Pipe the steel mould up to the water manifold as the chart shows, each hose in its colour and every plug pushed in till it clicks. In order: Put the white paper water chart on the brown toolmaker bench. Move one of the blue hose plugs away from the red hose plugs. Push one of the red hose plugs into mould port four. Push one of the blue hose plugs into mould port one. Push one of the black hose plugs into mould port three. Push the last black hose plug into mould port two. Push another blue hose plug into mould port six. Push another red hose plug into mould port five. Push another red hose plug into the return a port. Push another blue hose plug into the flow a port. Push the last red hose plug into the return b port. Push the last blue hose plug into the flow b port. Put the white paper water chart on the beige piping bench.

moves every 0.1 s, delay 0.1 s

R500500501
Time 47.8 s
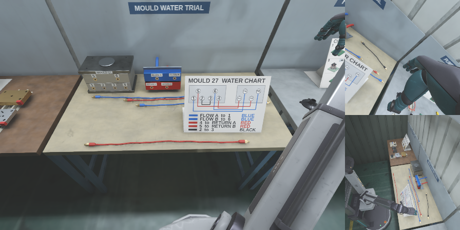C548 R640572405500600500503500600093t515490622i521603619m504605623r487605619l472601598e628535361

R500497501
R500491501e501490499
R500482501e500482500
R500475501e500476501
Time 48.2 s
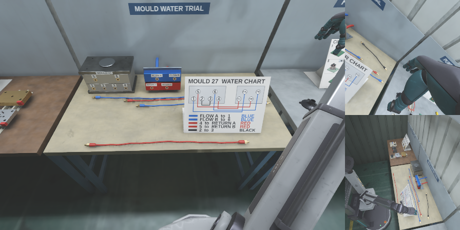C548 R645567400500600500502500600093t515490622i521603619m504605623r487605619l472601598e633530356

R499475501e500475500
R499476501e500476500
R500477501e500477500
R500481501e500480500
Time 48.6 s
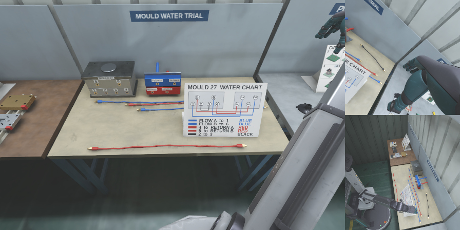C549 R642570400500600500503500600093t515490622i521603619m504605623r487605619l472601598e630533356

R500488500e500487499
hold
R500500501
hold
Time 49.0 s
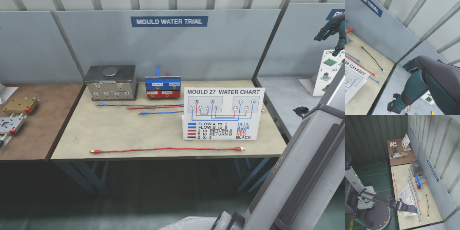C548 R643574408500600500503500600093t515490622i521603619m504605623r487605619l472602598e631537365

hold
hold
B501503500
B504510501
B508521502
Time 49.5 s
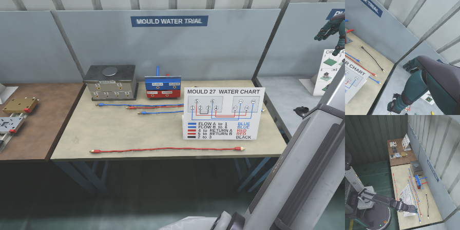C548 R643574409500600500503500600093t515490622i521603619m504605623r487605619l472602598e630536366

B512533503
B516543504
B519551505
B522557505
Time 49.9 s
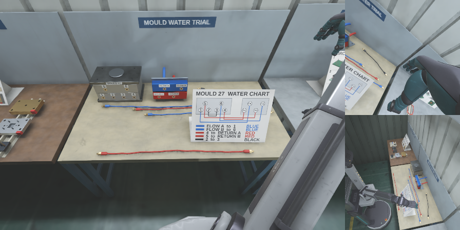C549 R637576407500600500501500600093t515490622i521603619m504605623r487605619l472602598e622539364

B523561506
B524564506
B523563506
B522560505
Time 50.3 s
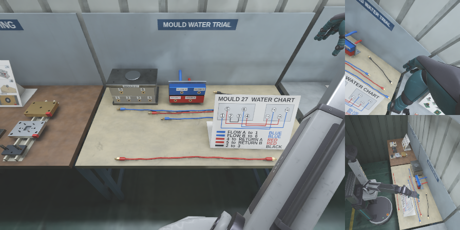C549 R635575404500600500502500600093t515490622i521603619m504605623r487605619l472602598e620538362

B520555505
B518548505
B515539504
B511529502
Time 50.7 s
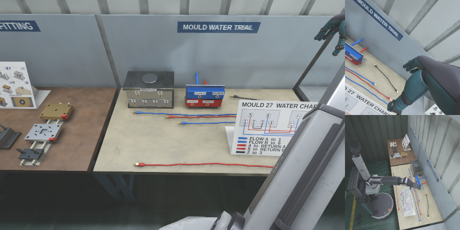C549 R638575404500600500503500600093t515490622i521603619m504605623r487605619l472602598e625538361

B507517501
hold
hold
hold
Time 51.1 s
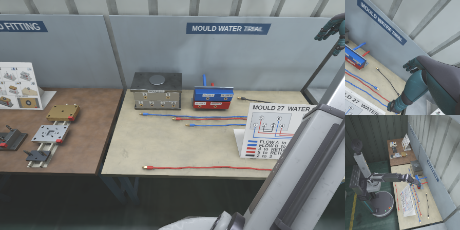C548 R650571406500600499504500600093t515490622i521603619m504605623r487605619l472602598e638534362

hold
hold
hold
hold
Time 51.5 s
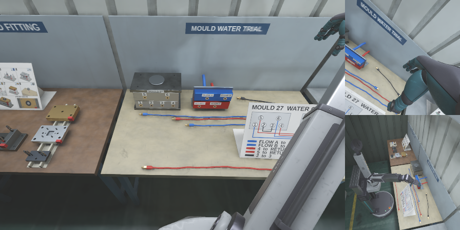C548 R644572403500600500503500600093t515490622i521603619m504605623r487605619l472602598e632535360

R501504501498499501500t500503500i500498501m500497500r500497500l500498501
R502511501495498501500t500506500i500495502m500494500r500494500l500496502
R503528501491497502500t500509500i500492502m500491500r500491500l500494503
R503545500488497502500t500510500i500490503m500490500r500490500l500494503
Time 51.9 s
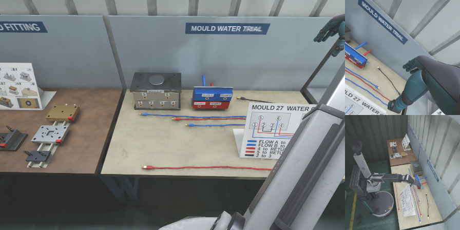C548 R645575403499600495501505600090t515495622i521600620m504601623r488601620l472599600e634538363

R504557500485496502500t500511500i500491502m500489500r500490500
R503562500484495502500t500511500i500493502m500489500r500490500l500495502
R502563501483494502500t500510500i500492501m500489500r500489500l501494503
R500563500483494502500t500508500i500491500m500489500r500489500l501494502
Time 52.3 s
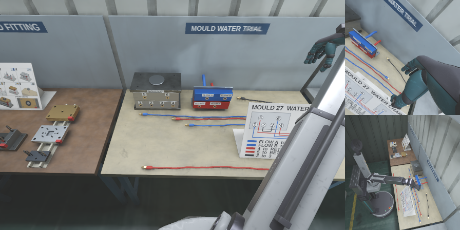C548 R646599402496596474494526596065t515508622i521589623m504587623r488588620l472592603e638556372

R499562497484494502500t500506500i500490500m500493500r500490500l500494502
R498558494486495501500t500505500i500491500m500495500r500496500l500493502
R498545492490496500500t500505500i500496500m500496500r500497500l500493502
R498532492494498500500t500500499i500498500m500498500l500493502
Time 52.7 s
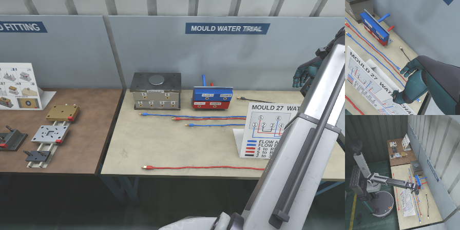C548 R646624399497588453486546588046t515516622i521577623m504577623r488577620l472583606e639576380

R499520493498499500500t501515497i500489499m500493499
R500513495t500498500i500499500m500499500l500501500
R500505497t500499501l500499500
Rt499496501
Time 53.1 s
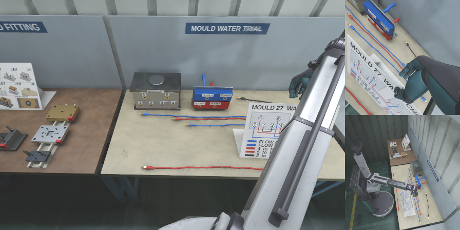C548 R646632396497587450485549586036t515522621i521572623m504573623r488576620l472579607e639581378

hold
Rt500501500
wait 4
R499500501
hold
hold
hold
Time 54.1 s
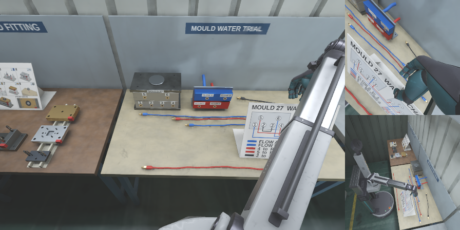C548 R645632396498587450485549586040t515520622i521575623m504575623r488576620l472577607e639581378

R499507497
R499514493
R500521488499500500500
R500525485
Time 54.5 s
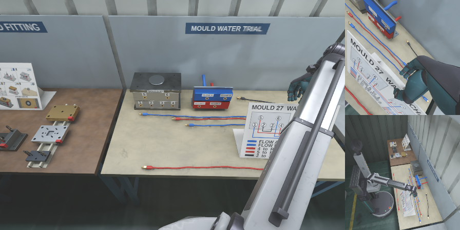C548 R645637393498587450485549586040t515520622i521575623m504575623r488576620l472577607e638586376

R499523486
R499519489500501500500
R499513493
R500508496
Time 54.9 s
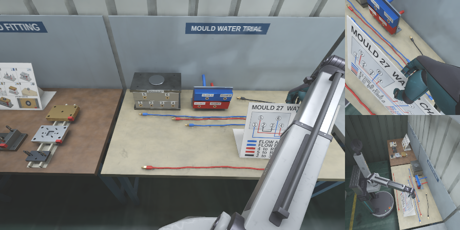C548 R645645388497586450486549586040t515520622i521575623m504575623r488576620l472577607e638593371

hold
hold
R499500501t500502500i500498500m500498500r500497500l500493501
Rt500505500i500495500m500495500r500494500l500489501
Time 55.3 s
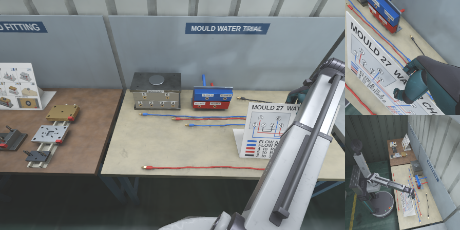C548 R645646387497586450486549586039t515521622i521575623m504574623r488575620l472576607e638593370

Rt500505500i500495500m500495500r500494500l500492500
Rt500505500i500494500m500495500r500494500l500498500
Rt500504500i500495500m500495500r500494500l500499500
Rt500504500i500494500m500495500r500494500l500496500
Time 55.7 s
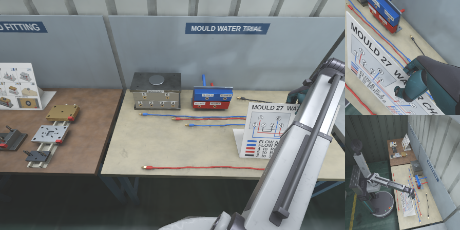C548 R645646387497586450486549586026t515526622i521568623m504568623r488567620l472568608e638593370

Rt500505500i500494500m500495500r500494500
Rt500505500i500494499m500495500r500494500l500495500
Rt500505500i500495499m500495500r500494500l500494500
Rt500505500m500495500r500494500l500494500
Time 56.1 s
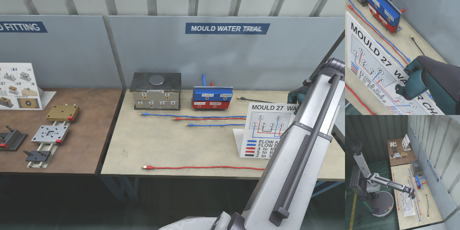C548 R645646387497586450486549586013t515532622i521560622m504561623r488559620l472562608e638593370

Rt500505500m500495500r500494500l500493499
Rt500505500m500495500r500494500l500494499
Rt500505500m500495500
Rt500505500m500495500
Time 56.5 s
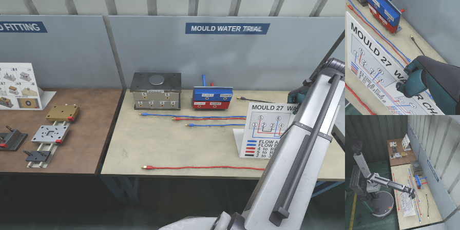C548 R645646387497586450486549586005t515537622i521559622m504555623r488552620l472554607e638593370

Rt500500499i500502501
Rt501512495i500499500m500498499r500502499l501502500
Rt503527486i499489497m500494496
Rt505533481i499484495m501492495
